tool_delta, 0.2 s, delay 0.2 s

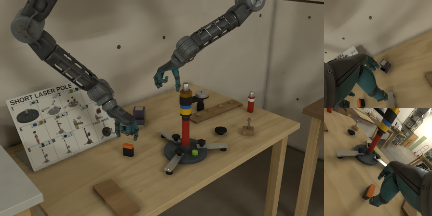R -161 712 1255, 0 100 0, 92 0 -39, 41, tips 15 8 125, 15 84 125, 6 44 74, -10 40 66. L 15 571 1441, 0 100 1, 84 0 -55, 78, tips 15 0 124, 24 -93 126, 6 -94 126, -10 -40 66. Base. Camera 805, -1 42 91, 100 2 0

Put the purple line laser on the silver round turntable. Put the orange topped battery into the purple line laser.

R498500522500500500499t500501500i500500500m500499500r500500500 L504417540500500476500t500501500i500500500m500500500r500500500 B500500500
